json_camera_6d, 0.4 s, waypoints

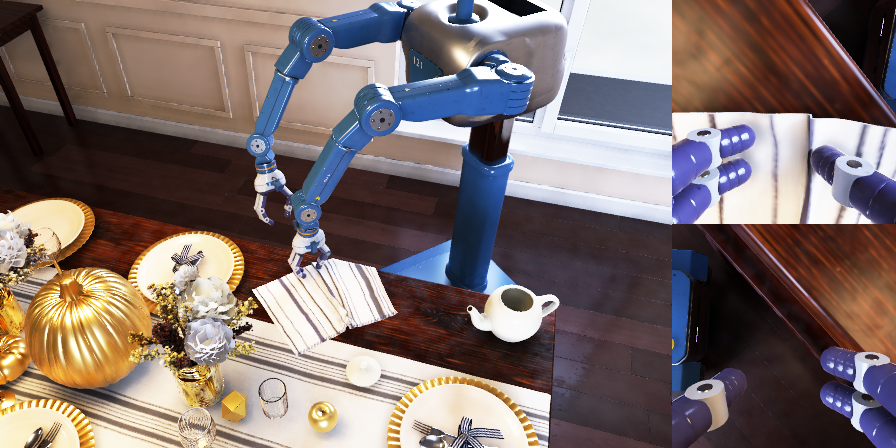R -176 -24 1726, 17 90 41, -84 35 -41, 44, tips 0 -32 145, 12 30 146, -12 30 146. L -73 128 1635, 2 74 68, 89 -32 33, 34, tips 0 25 143, 12 -25 145, -12 -27 145. Camera 1220, -2 -73 -68
{"right": {"position": [-0.176, -0.024, 1.726], "rotation": [0.512, 0.274, -0.814, -0.841, 0.352, -0.410], "gripper": 0.044, "thumb": [0.000, -0.032, 0.145], "index": [0.012, 0.030, 0.146], "middle": [-0.012, 0.030, 0.146]}, "left": {"position": [-0.073, 0.128, 1.635], "rotation": [-0.458, -0.594, 0.661, 0.889, -0.321, 0.327], "gripper": 0.034, "thumb": [0.000, 0.025, 0.143], "index": [0.012, -0.025, 0.145], "middle": [-0.012, -0.027, 0.145]}}

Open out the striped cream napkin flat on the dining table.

{"right": {"position": [-0.176, -0.024, 1.726], "rotation": [0.511, 0.274, -0.815, -0.842, 0.352, -0.410], "gripper": 0.045, "thumb": [0.000, -0.032, 0.145], "index": [0.012, 0.030, 0.146], "middle": [-0.012, 0.030, 0.146]}, "left": {"position": [-0.073, 0.128, 1.636], "rotation": [-0.457, -0.594, 0.662, 0.889, -0.322, 0.325], "gripper": 0.024, "thumb": [0.000, 0.019, 0.143], "index": [0.012, -0.017, 0.145], "middle": [-0.012, -0.020, 0.145]}}
